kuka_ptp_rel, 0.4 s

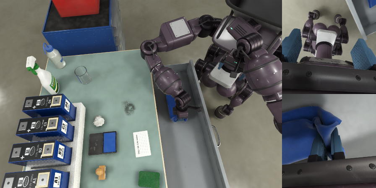R joints 122 58 -85 107 -105 65 125, 737 -45 735, 17 18 -97, 69 68 25, 10. L joints 139 50 -44 124 119 -115 113, 528 43 1069, 0 0 -100, 0 -100 0, 94. Torso joints 30. Camera 1166 65 1763, -34 -35 -87, -65 76 -5

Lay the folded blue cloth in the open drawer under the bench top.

R: PTP_REL {A1 -0.06, A2 0.06, A3 -0.01, A4 0.11, A5 -0.08, A6 -0.01, A7 0.06}
R: GRIP(50.4)
